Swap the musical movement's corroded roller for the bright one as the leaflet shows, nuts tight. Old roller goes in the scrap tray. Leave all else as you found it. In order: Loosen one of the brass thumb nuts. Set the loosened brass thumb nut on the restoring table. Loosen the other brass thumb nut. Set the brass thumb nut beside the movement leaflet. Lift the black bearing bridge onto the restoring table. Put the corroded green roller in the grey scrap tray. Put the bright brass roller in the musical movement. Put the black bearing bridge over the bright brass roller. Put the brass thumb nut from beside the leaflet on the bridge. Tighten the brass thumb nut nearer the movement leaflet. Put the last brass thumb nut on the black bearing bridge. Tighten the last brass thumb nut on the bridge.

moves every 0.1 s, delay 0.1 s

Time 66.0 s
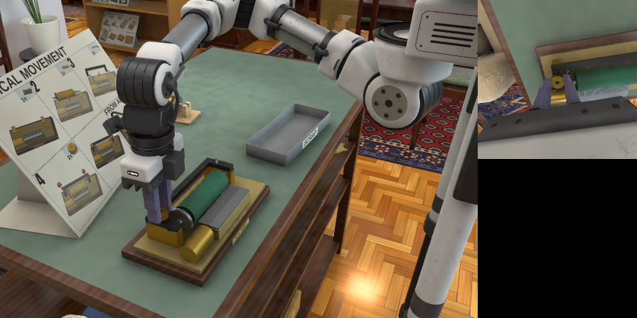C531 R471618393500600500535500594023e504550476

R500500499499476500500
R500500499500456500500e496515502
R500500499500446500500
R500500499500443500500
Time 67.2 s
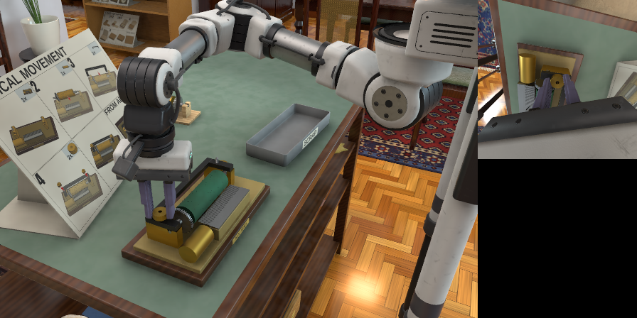C531 R472618393500600500400500493023e502563478

R500499499499444499500e498514501
R499499499499444500500
R499499499500444500500
R500499499500448500500
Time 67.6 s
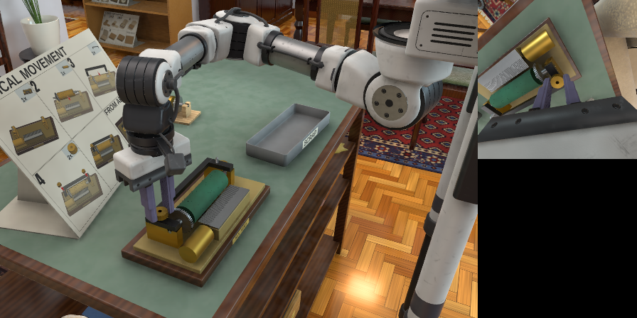C531 R472617393500600500438500422023e501568478

R500499499500467500500
R500500499499487500500
hold
hold
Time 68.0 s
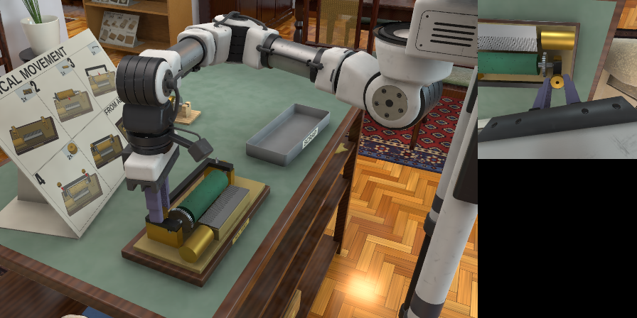C531 R472617393500600500484500401023e500569478

R499494499
R498488500500502501500
R492483503500508501500
R485483509500517500500
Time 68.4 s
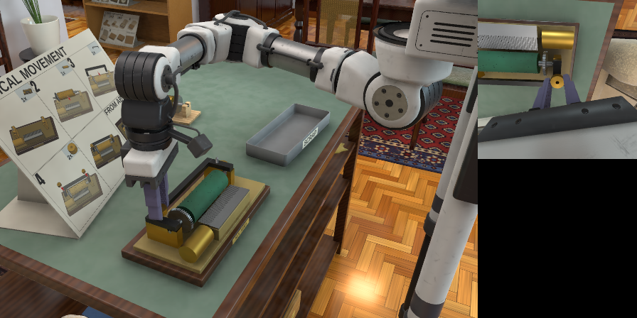C531 R472616393500600500484500401023e500568478

R475488514500529499500
R466495517500538500500
R463508518500542500500
R465521518500541500500
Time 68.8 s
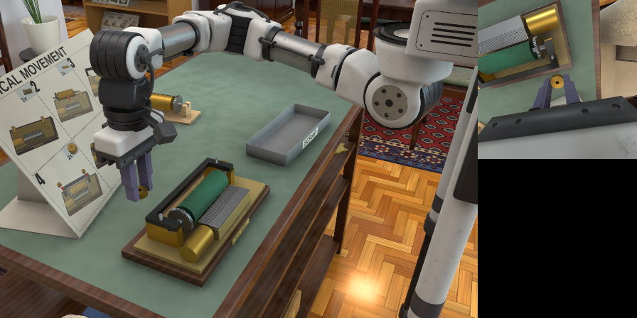C531 R462610398501600500447500415023e501564478

R473537514500532501500e498519501
R482548509500521501500
R491548505500511501500
R497540503
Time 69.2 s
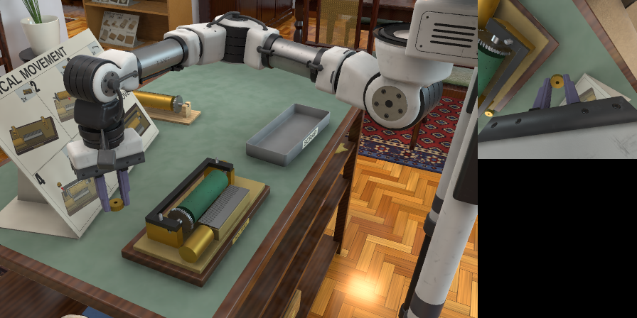C531 R450624404501600500414500450023e501571478

R500528501500501500500
R500517500
R500507500
hold
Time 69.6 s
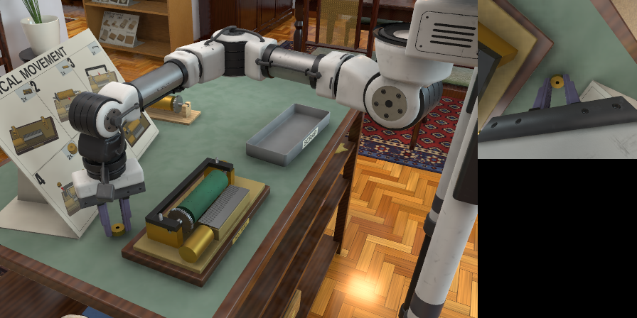C531 R449637405501600500412500453023e501577479

R500500500
hold
R500500500500500500514
R500500500500500500510
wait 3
